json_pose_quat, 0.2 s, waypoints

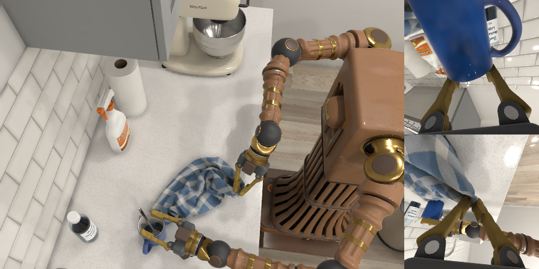R 427 287 78, 27 51 -82, -89 45 0, 3. L 670 440 107, 96 -27 -1, 27 96 1, 44. Camera 487 723 1118, 7 -51 -86, -99 -14 0
{"right": {"position": [0.427, 0.287, 0.078], "rotation": [0.259, -0.499, 0.812, 0.156], "gripper": 0.003}, "left": {"position": [0.670, 0.440, 0.107], "rotation": [0.697, 0.098, 0.704, -0.093], "gripper": 0.044}}

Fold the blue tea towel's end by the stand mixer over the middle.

{"right": {"position": [0.425, 0.288, 0.077], "rotation": [0.257, -0.500, 0.812, 0.157], "gripper": 0.006}, "left": {"position": [0.671, 0.440, 0.099], "rotation": [0.691, 0.097, 0.710, -0.092], "gripper": 0.046}}
